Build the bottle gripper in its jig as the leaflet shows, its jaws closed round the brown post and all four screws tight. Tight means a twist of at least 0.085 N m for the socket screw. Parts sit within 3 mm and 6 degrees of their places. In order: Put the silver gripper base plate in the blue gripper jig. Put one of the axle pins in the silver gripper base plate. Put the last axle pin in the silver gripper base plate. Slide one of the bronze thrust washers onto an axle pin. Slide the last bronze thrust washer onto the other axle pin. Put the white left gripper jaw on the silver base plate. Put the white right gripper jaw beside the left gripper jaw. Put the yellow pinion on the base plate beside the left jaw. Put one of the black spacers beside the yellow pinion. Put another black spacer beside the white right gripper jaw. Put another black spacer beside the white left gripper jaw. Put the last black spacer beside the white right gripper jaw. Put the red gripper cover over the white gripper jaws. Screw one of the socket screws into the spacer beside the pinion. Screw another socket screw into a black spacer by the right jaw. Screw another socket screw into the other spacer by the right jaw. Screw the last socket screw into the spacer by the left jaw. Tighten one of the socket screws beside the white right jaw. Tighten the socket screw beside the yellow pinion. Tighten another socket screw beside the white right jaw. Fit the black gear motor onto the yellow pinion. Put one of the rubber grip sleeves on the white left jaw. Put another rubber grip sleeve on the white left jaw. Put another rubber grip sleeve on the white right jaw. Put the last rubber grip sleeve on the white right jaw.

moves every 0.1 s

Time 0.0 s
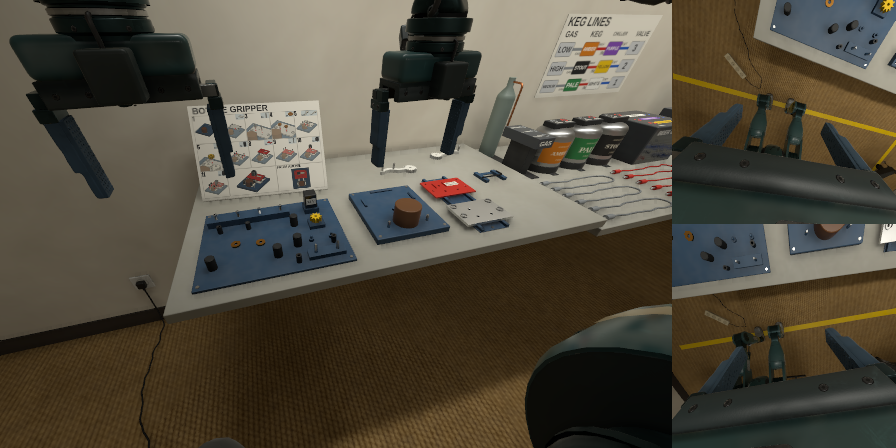C536 R529538343500600499593500537110e592491301 L457533314501600500592499538110e409491258 E478537

hold
R501500500
R503500501500501500500
R508501501500503500500
R513502502500505500500
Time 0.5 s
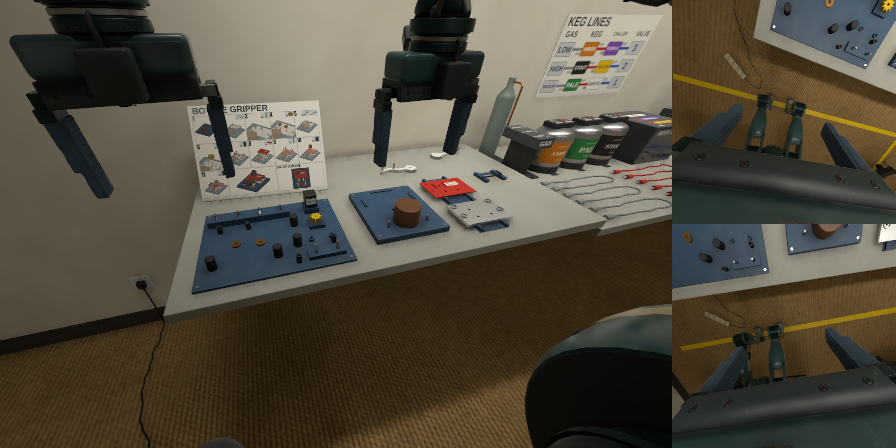C536 R531538343500600499594500535110e593492300 L457533314501600500592499538110e409491258 E478537

R518503502499506501500e512504493
R523505502499508501500e515505491
R528506502499510501500e518508490
R531509501498511501500e520510489
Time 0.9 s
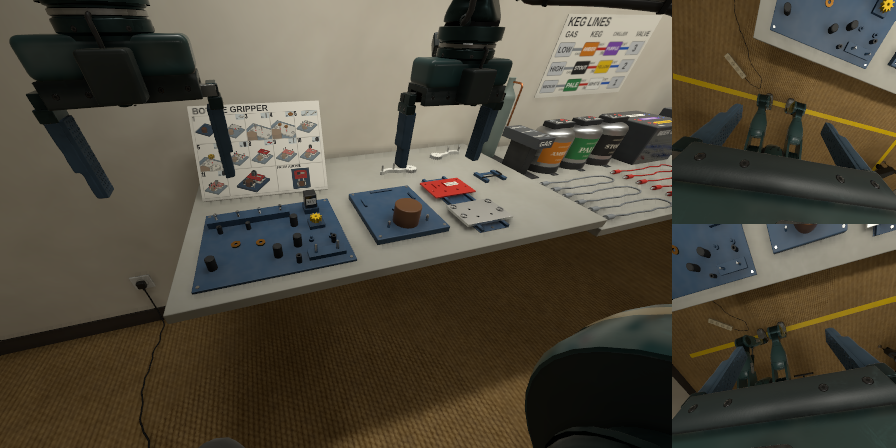C536 R539539344499600498597502526110e599494297 L457533314501600500592499538110e409491258 E478537

R534512500497512501500e522513488
R535515498497513502500e524517487
R535519495496513503500e525521486
R533524493494513503500e525524486
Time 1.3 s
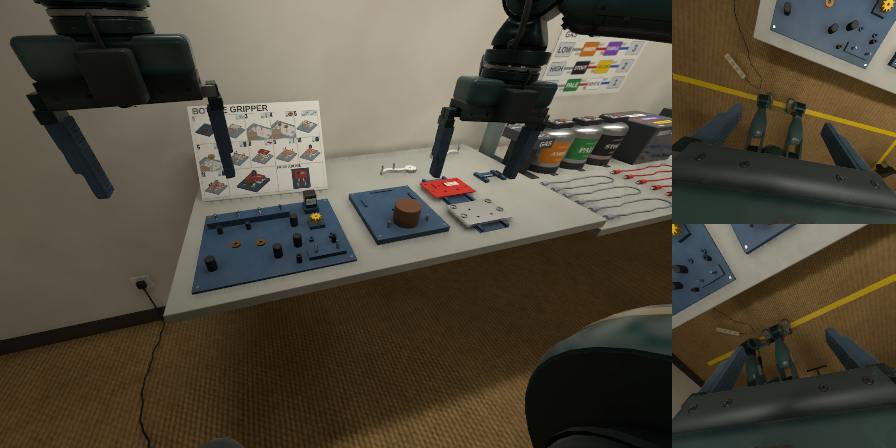C536 R554545344495600495600505507110e610502291 L457533314501600500592499538110e409491258 E478537

R529528491493513504500e523528488
R525531489493512505500e522531489
R520533488492510505500e520534491
R513535487492508505500e517536493
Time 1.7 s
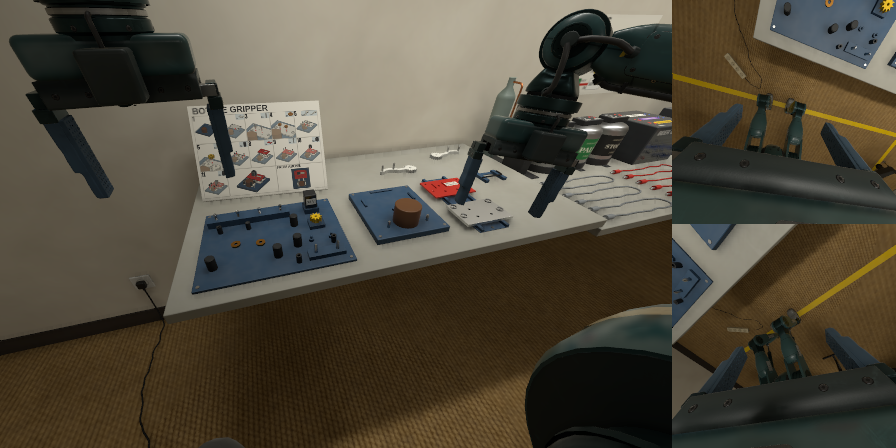C536 R567559339485598485598513486110e619516287 L457533314501600500592499538110e409491258 E478537

R505536487492506506500e513539496
R497537487492504506500e509538499
R490535488492502506500e505538503
R484531491494499506500e501535508
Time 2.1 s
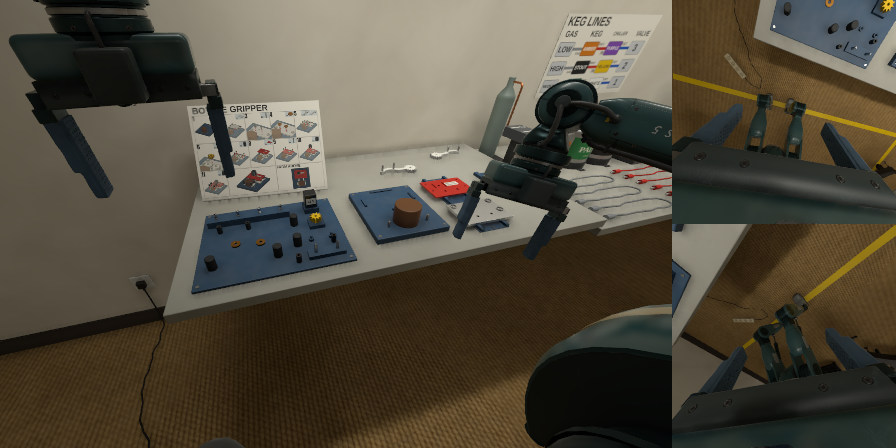C536 R568573334476594476596518477110e624532286 L457533314501600500592499538110e409491258 E478537

R481524495496497505500
R480518499499496504500e495526511 Le500500500
R480513502501495504500e494518512
R478509505503493503500e493515514
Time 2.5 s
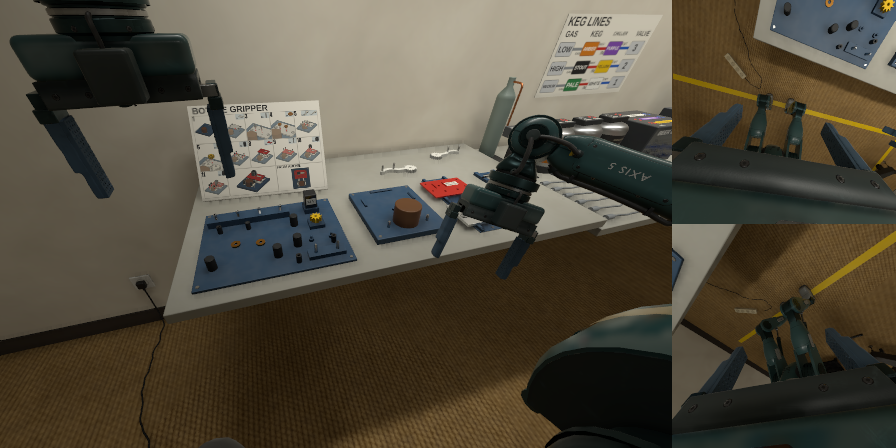C536 R559583332470591471595525482110e622544291 L457533314501600500592499538110e409491258 E478537

R477508505503493502500e490512517
R476506505504492502500e490509516
R476504505505492501500e488508517
R476502505505491500500e488503518
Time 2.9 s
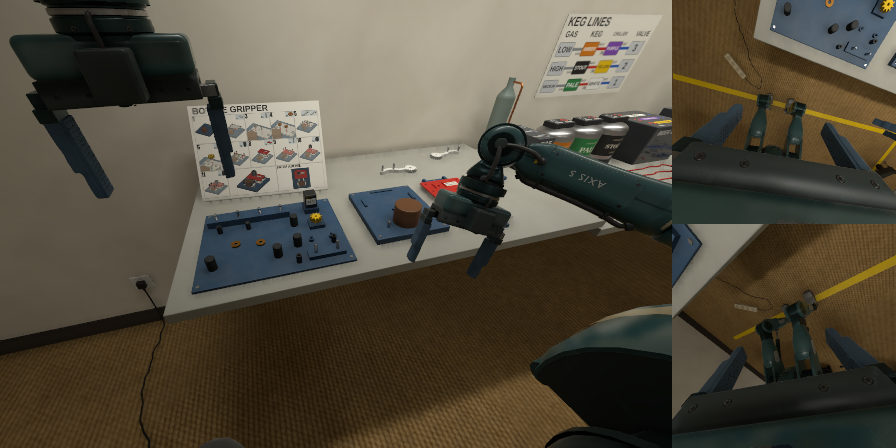C536 R549587334471592472596528494110e617549298 L457533314501600500592499538110e409491258 E478537

R476501506505491499500e487498519
R478499506506491498500e487497518
R479498505506492498500e485495518
R481498505506492497500e487492516
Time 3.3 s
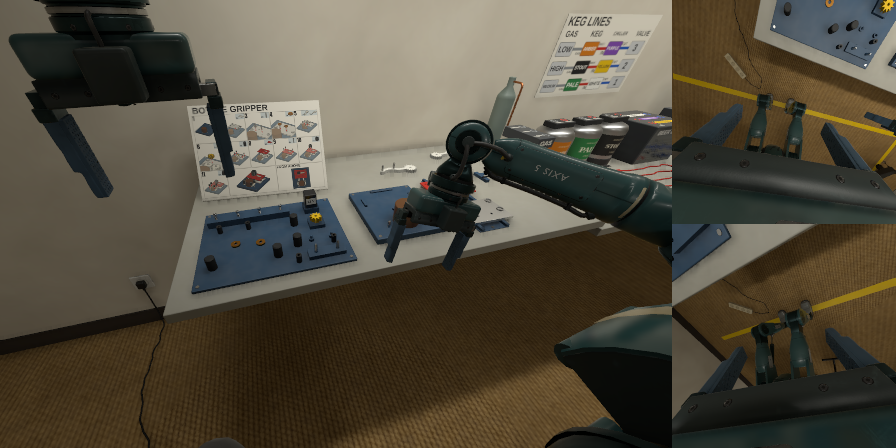C536 R540586336476594476596526508110e611547306 L457533314501600500592499538110e409490258 E478537

R483497506507492496500e486489516
R485495506507492496500e486488515
R487494506507493496500e487487513
R490495506507494495500e489486511
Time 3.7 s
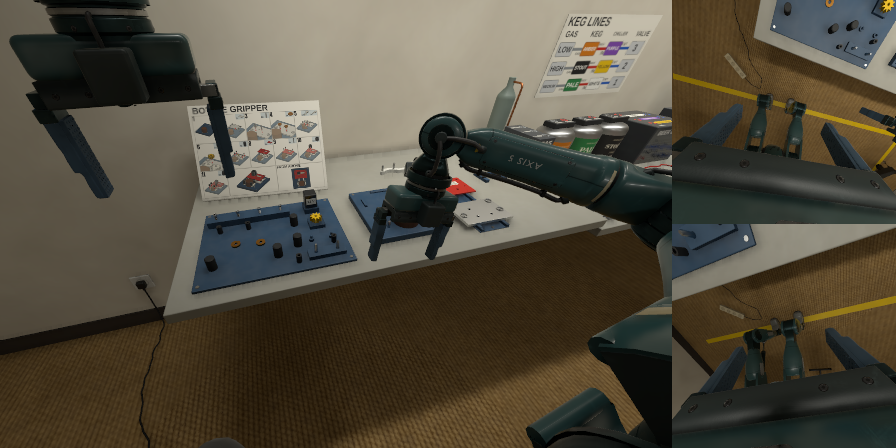C536 R532585339485597483596519523110e605542313 L457533314501600500592499538110e409491258 E478537

R491495506507494495500e489485509 Le500498500
R493495506506494495500e491484507
R495494505506495496500e491486506
R496494505505497496500e492487505
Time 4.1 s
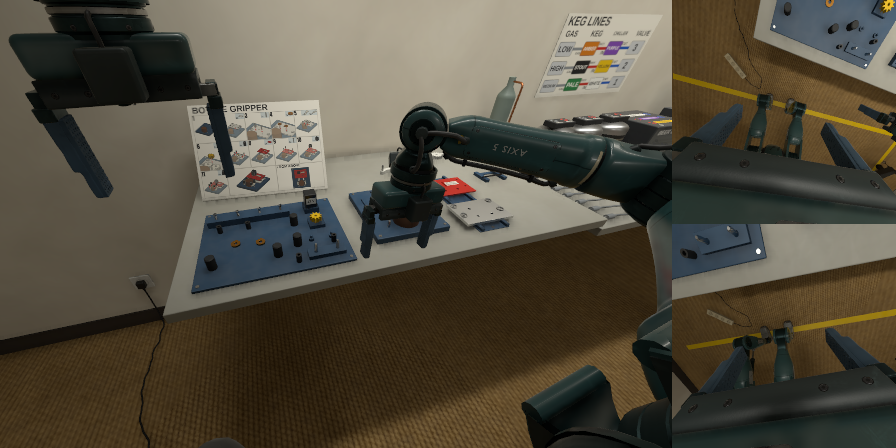C536 R529582342493599492594509532110e601535316 L457533314501600500592499538110e409490257 E478537

R497495505505497496500e493487504
R498496505504497497500e496489502
R499496504504498497500e496492502
R499497503503499498500e495492502
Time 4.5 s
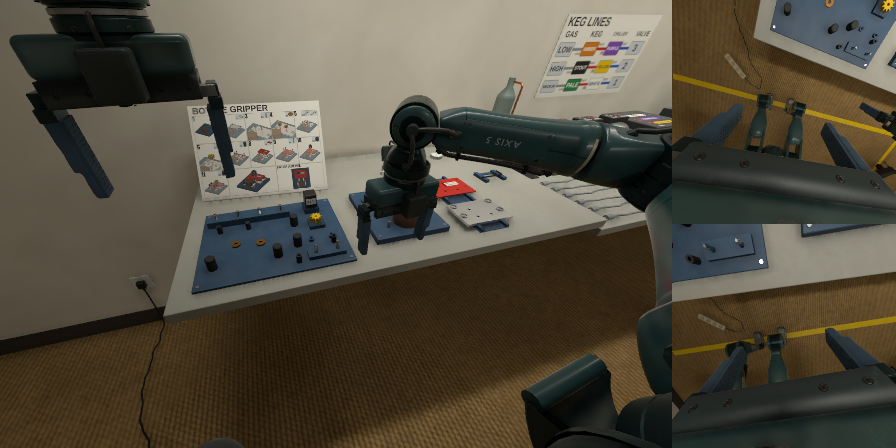C536 R528581344498600498593502536110e598531317 L457533314501600500592499538110e409491257 E478537

R499498501502499498500
hold
hold
hold
hold
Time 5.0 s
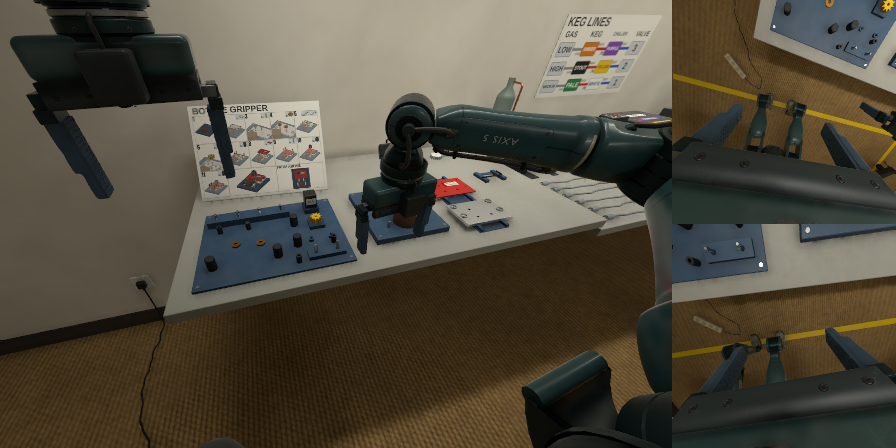C536 R528580344500600500593500537110e597530318 L457533314501600500592499538110e409491257 E478537

B502497499
B504493499
B506489498
B508486498
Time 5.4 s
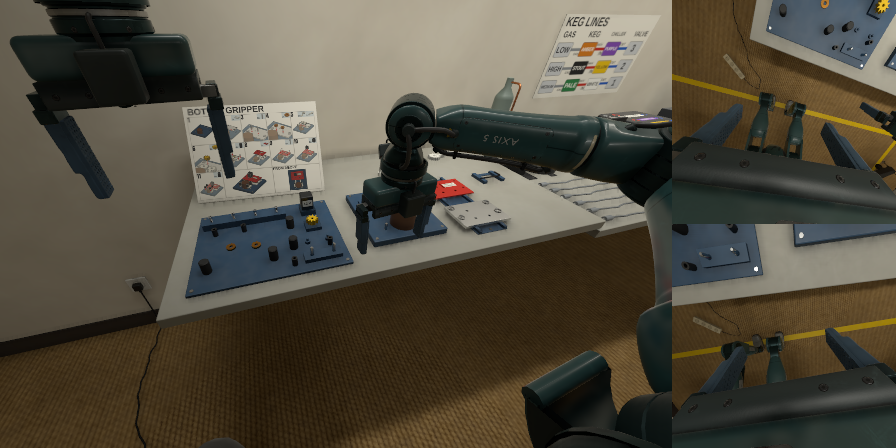C536 R528580344500600500593500537110e597530317 L457533314501600500592499538110e408491257 E478537

B511483497
B512481497
B514477496
B515474495
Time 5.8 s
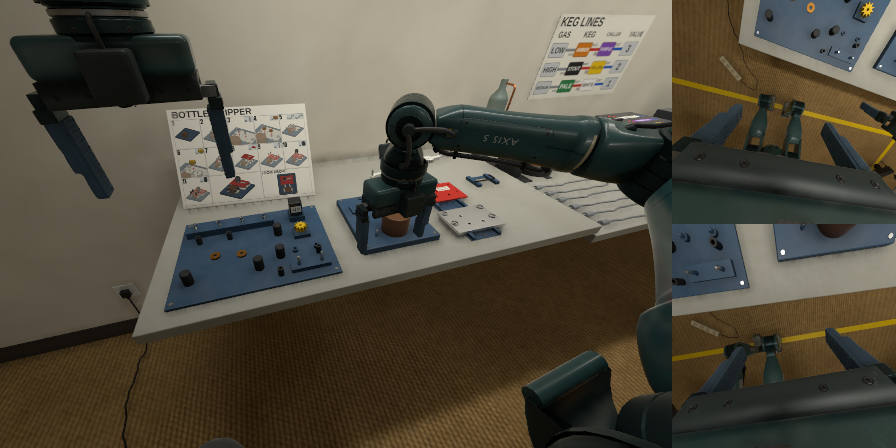C536 R528580344500600500593500537110e598530318 L457533314501600500592499538110e409491257 E478537

B517471495
B519470495
B520467494
B521466494
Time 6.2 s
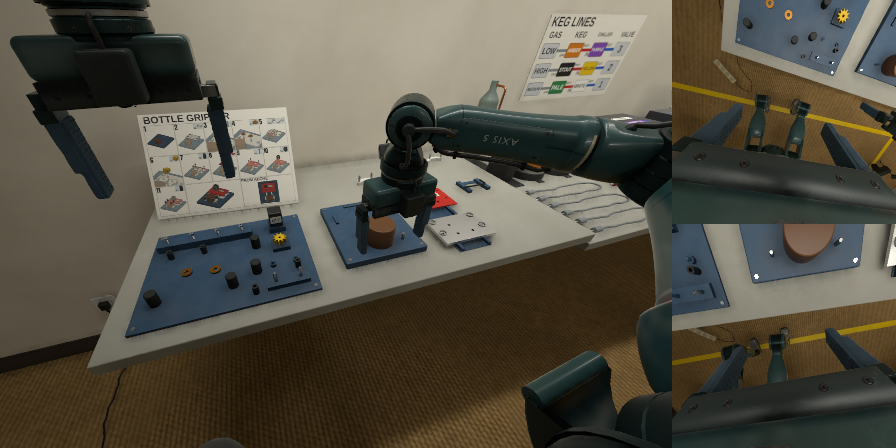C536 R528580344500600500593500537110e596530316 L457533314501600500592499538110e408491255 E478537

B522464494
B523463494
R500500501 B523462493
B523461493
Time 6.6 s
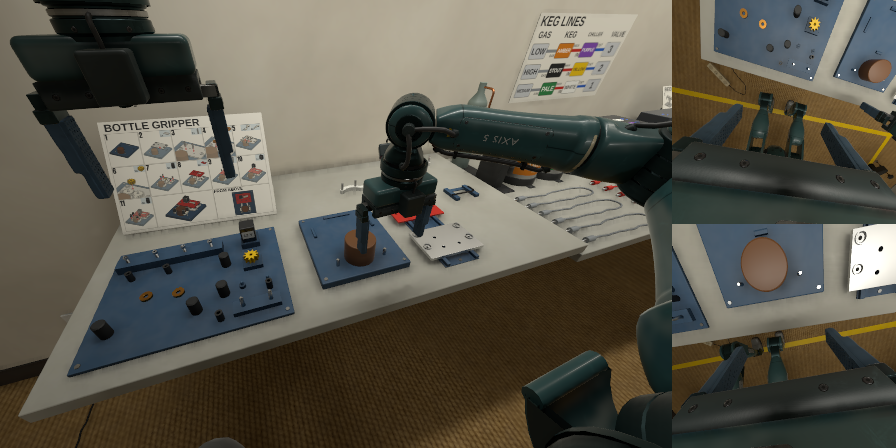C536 R528580344500600500593500537110e596530316 L457533314501600500592499538110e407491255 E478537

B523460493
B524460493
B524461493
B523462493
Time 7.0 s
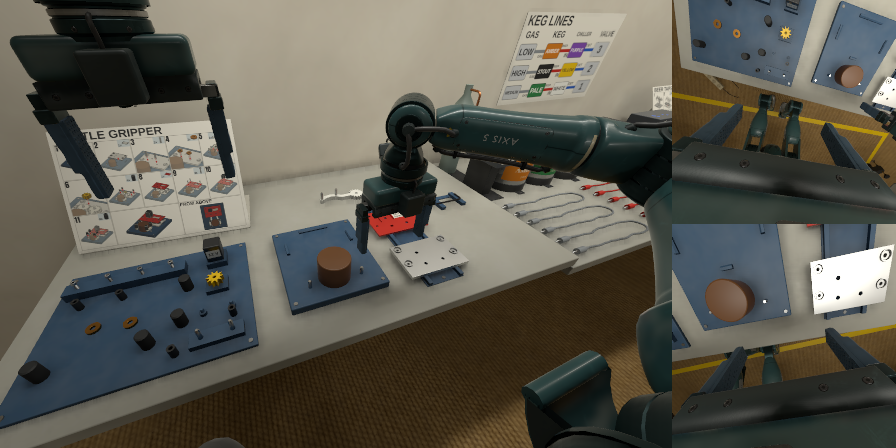C536 R528580344500600500593500537110e596530316 L457533314501600500592500538110e407490255 E478537

B523462494
B522463494
B521464494
B520466494
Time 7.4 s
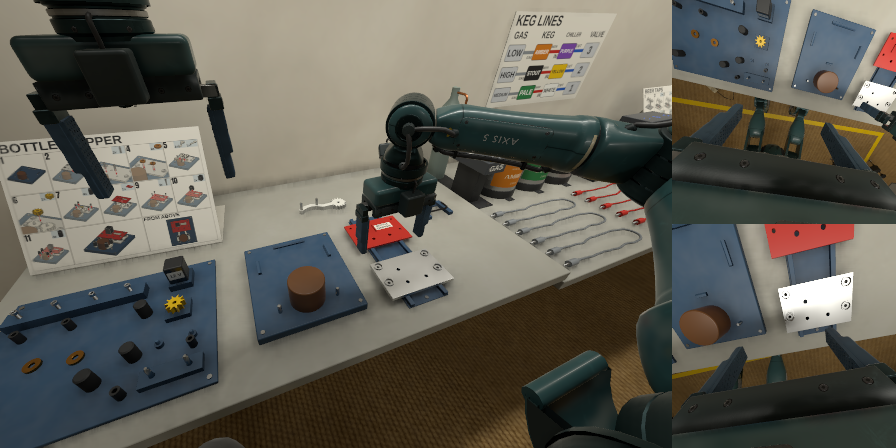C536 R528580344500600500593500537110e596530316 L457533314501600500592500538110e408491255 E478537

B519469494
B518471495
B517473495
B515476496
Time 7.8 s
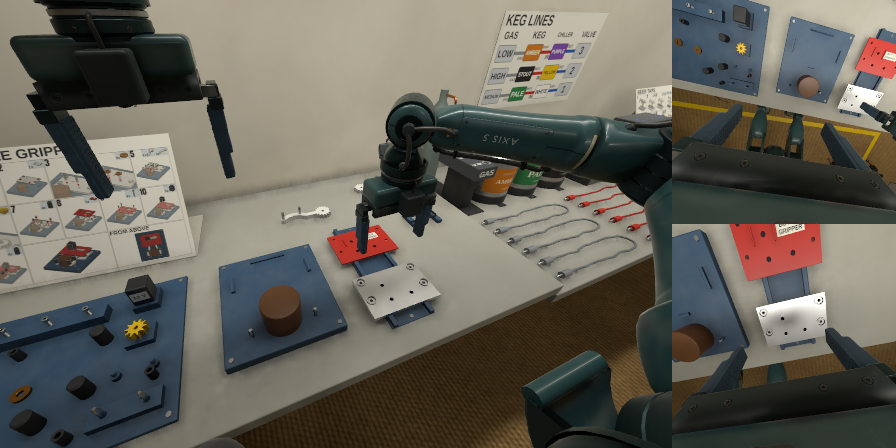C536 R528580344500600500593500537110e596530316 L457533314501600500592500538110e408491256 E478537

B513479496
B511482497
B509485498
B507489498
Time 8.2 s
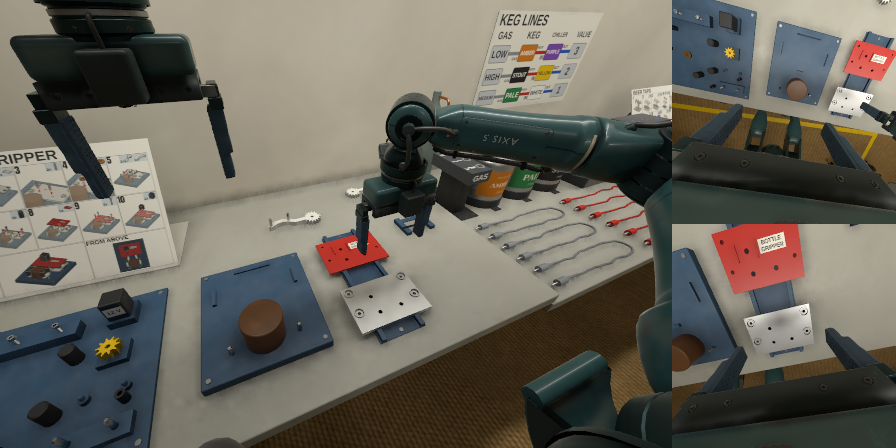C536 R528580344500600500593500537110e597530318 L457533314501600500592500538110e409491257 E478537

B505492498
B502495499
hold
hold
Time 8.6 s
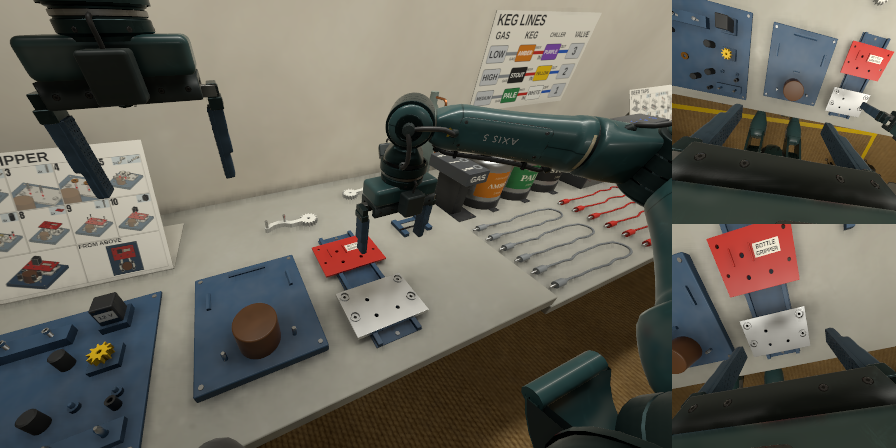C536 R528580344500600500593500537110e597530318 L457533314501600500592500538110e409491257 E478537

hold
hold
hold
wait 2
E506501
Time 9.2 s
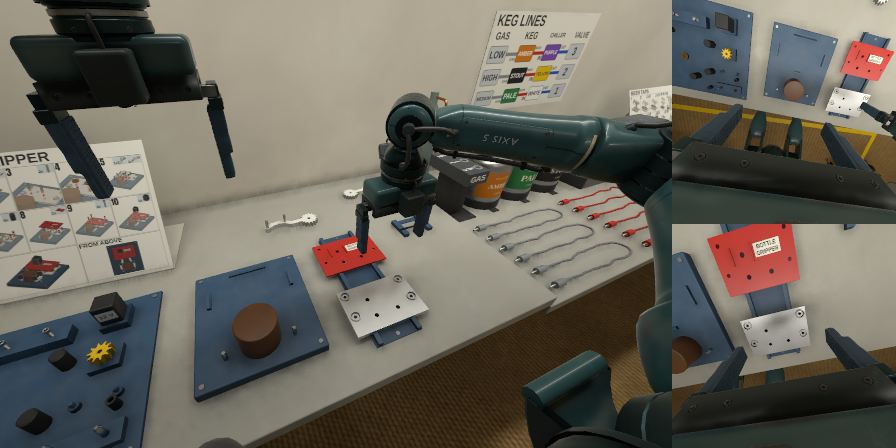C536 R528580344500600500593500537110e597530318 L457533314501600500592499538110e409491257 E478537

E527504
E558509
E589514
E606516
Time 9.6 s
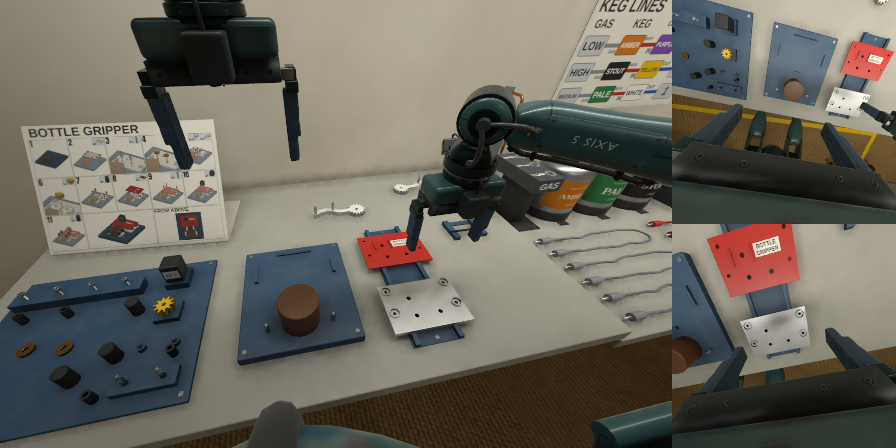C539 R556579334500600500599500512110e617529291 L480532323501600500599499514110e419490280 E493539

E602516
E578512
hold
hold
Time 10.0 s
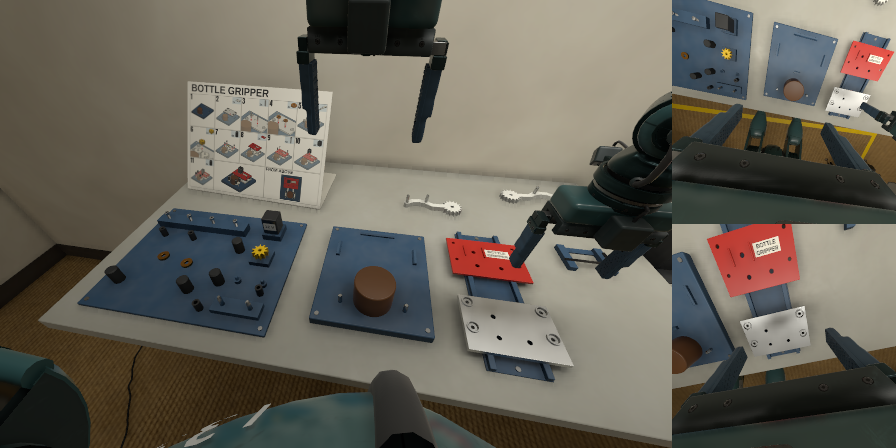C542 R587578313500600500598500480110e631528252 L511531326500600499598499482110e440489304 E511542

hold
hold
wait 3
R500496500500501500500 L500496500
R499493499500504500500 L498493499
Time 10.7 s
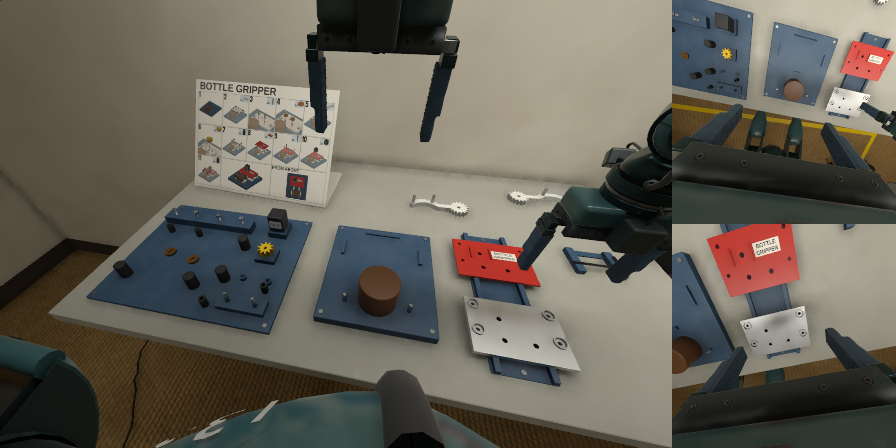C542 R588578311500600500598500479110e631528251 L512531326500600499598499481110e441488305 E512542

R497496498500514500500 L492495498
R495503497500526500500 L484501496
R491517495500540501500 L473515494
R488531493501550501500 L464529492500500500460
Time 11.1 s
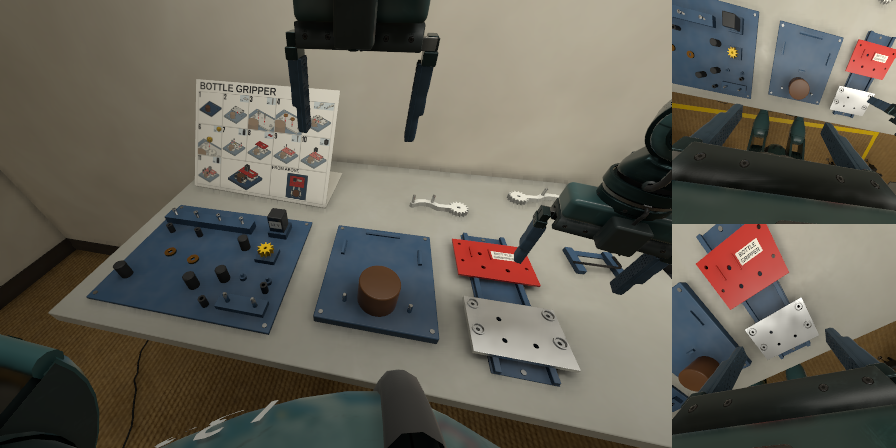C542 R586579310500600500583500445110e631528251 L505532324501600500598499480110e434489305 E512542

R487539491501554501500e501509501 L458540491500499500460e454515497
R487539491500554501500e500508503 L457543490500499500460e453518494
R489534493500553501500e499509504 L456544489500500500460e454523494
R492529495500548501500e499509504 L457545490500500500460e456525492
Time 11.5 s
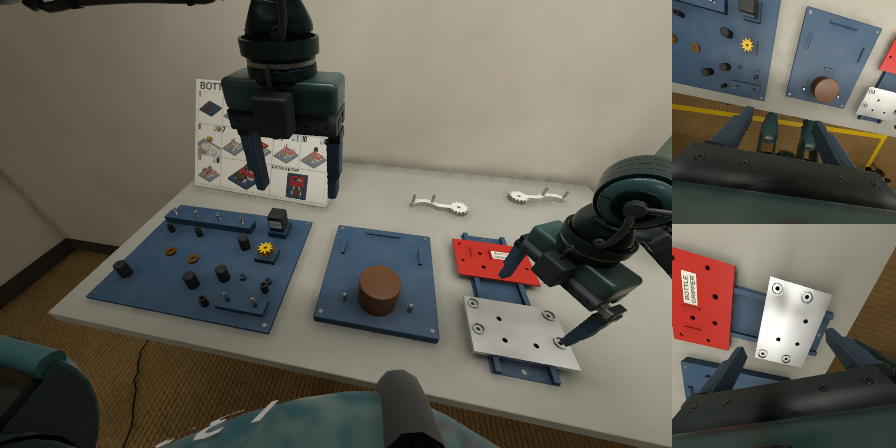C542 R581595306500600499519499402110e631532252 L487550320501600500598499481078e413497303 E512542

R494522497501536501500 L457546490500500501460e458526489
R497516497500522500500 L457546489500500501460e460529486
R499509499500510500500 L458546490499500500462e461532484
R500505500 L460545491e464533481
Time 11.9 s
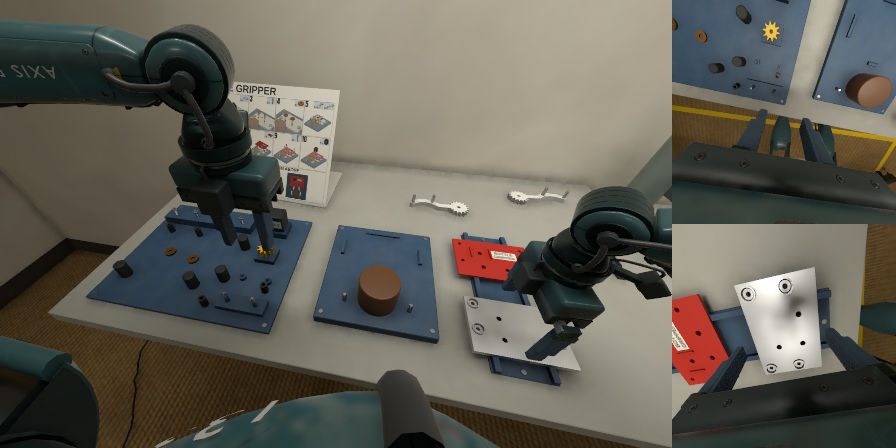C542 R579603305500600499482499402110e630535253 L469570315501600500598499481042e395510297 E512542

L464542492e469530480
R500501500500500500500 L471536493
L481524495501499501500
L490514497
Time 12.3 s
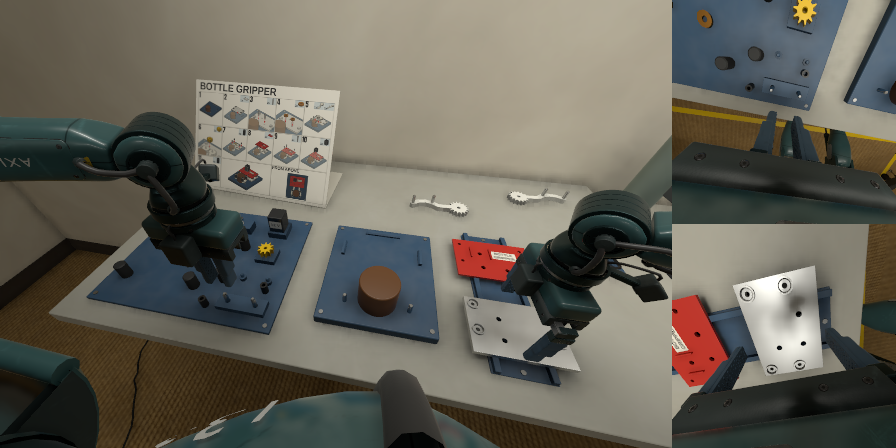C542 R579604305500600499481499402110e631535254 L457585312501600499598499481022e385522289 E512542

L496506499
hold
hold
hold
R502502499500501500500
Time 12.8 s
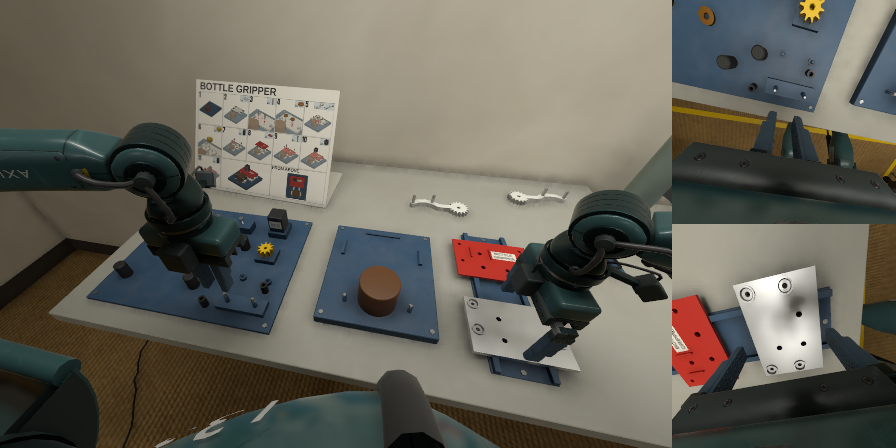C542 R579604305500600499481499402110e630535254 L455587312500600500598500482022e384523288 E512542

R503505498
R503510497500501500500
R503514498500501500500
R502512499
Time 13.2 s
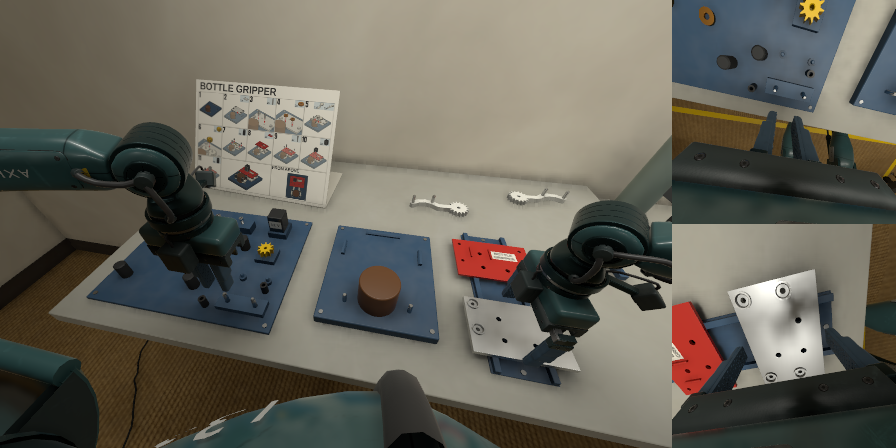C542 R580607304500600499480499402110e631536253 L455587312500600500598500482022e384523288 E512542

R501508500
hold
hold
hold
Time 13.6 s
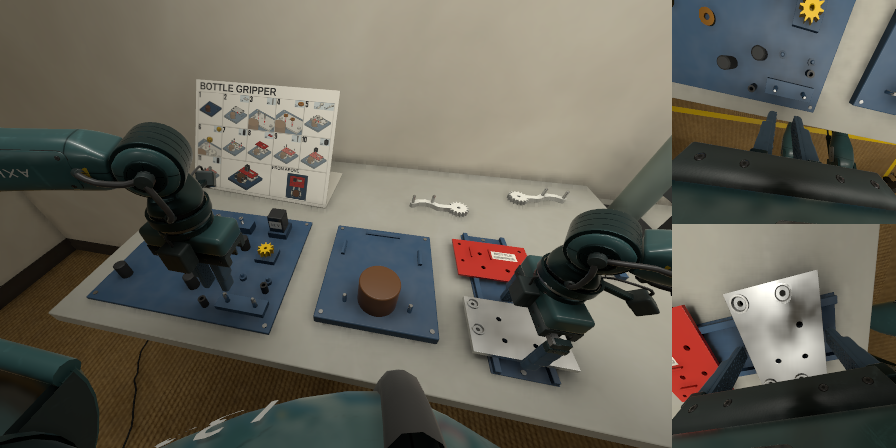C542 R580610304500600499479499402110e631537253 L455587312500600500598500482022e384523288 E512542

R499500500500500501470
hold
hold
hold
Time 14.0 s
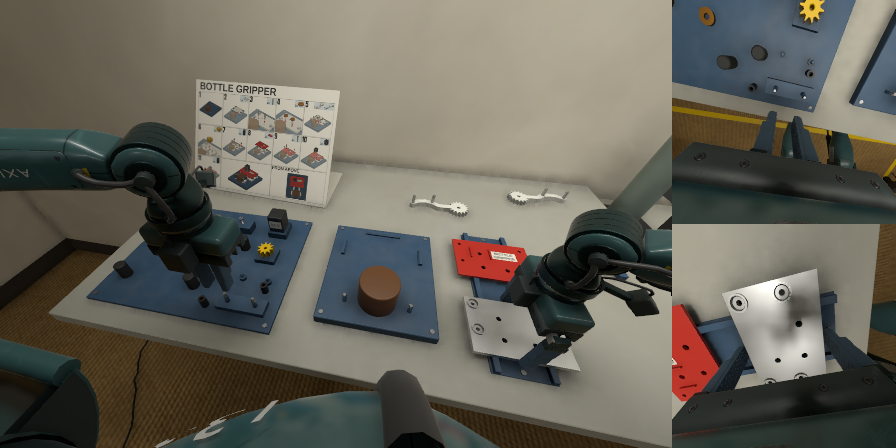C542 R580610304499600499479499402104e631537252 L455587312500600500598500482022e384523288 E512542

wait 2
R501495500
R500489500
R495479504
R489473509500500499500
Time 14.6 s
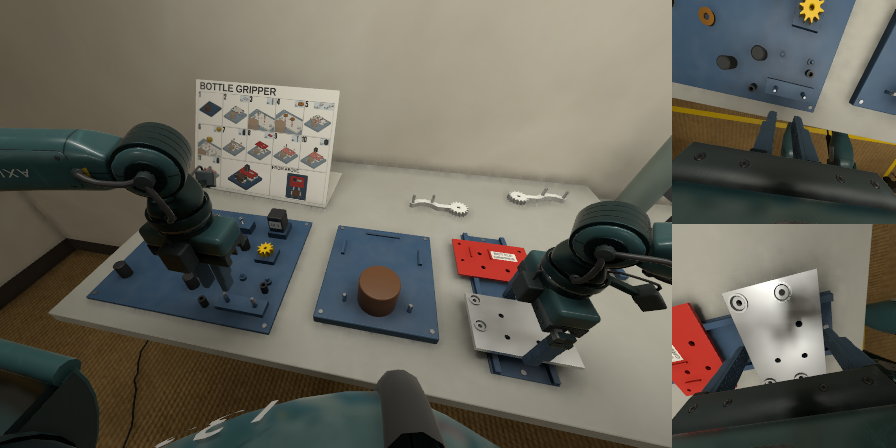C542 R579605305499600499479499402104e631536253 L455587312500600500598500482022e384523288 E512542

R478471518
R467474527
R458476534e471487546
R453478538e464487548
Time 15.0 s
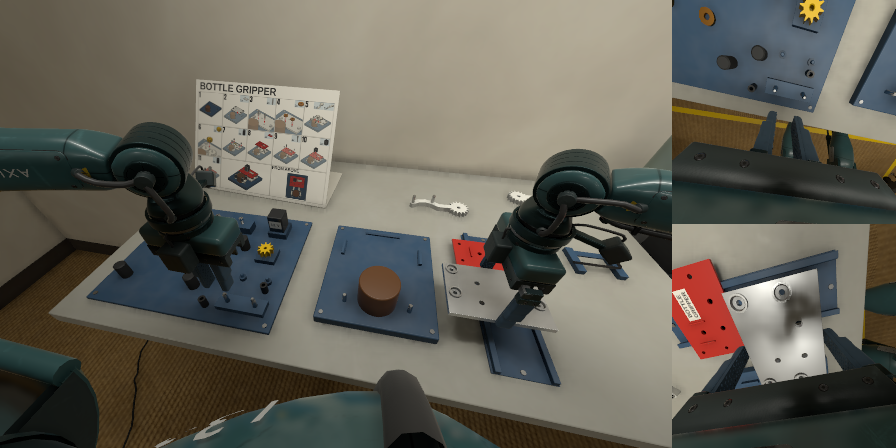C542 R567595316500600499479499402104e622531267 L455587312500600500598500482022e384523288 E512542

R451482540e459490546
R449487540e453493544
R449492541e451496539
R449496541501499500500e446498536
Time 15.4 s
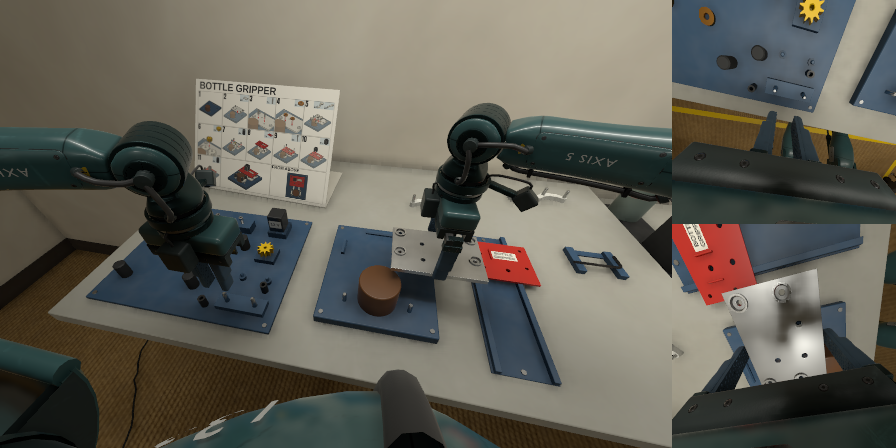C542 R545589333500600498479498402104e602528286 L455587312500600500598500482022e384522288 E512542

R453504538
R460512533
R473522523
R487529512
